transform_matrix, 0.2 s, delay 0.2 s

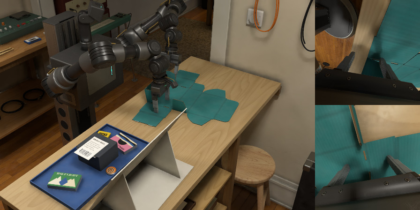R 525 -10 865, 5 1 -100, 14 -99 0, 110. L 412 209 882, 6 -34 -94, 99 14 1, 72. Base. Camera 1380 -1245 1879, -48 67 -56, 82 57 -1
right matrix: 0.989 0.138 0.053 0.525 0.138 -0.990 0.008 -0.010 0.053 -0.001 -0.999 0.865; gripper: 0.110
left matrix: -0.132 0.990 0.056 0.412 0.930 0.143 -0.340 0.209 -0.344 0.007 -0.939 0.882; gripper: 0.072
base: 0.000 0.000 0.000

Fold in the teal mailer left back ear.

right matrix: 0.989 0.138 0.053 0.526 0.138 -0.990 0.008 -0.010 0.053 -0.001 -0.999 0.855
left matrix: -0.132 0.990 0.053 0.404 0.930 0.142 -0.338 0.218 -0.342 0.005 -0.940 0.881
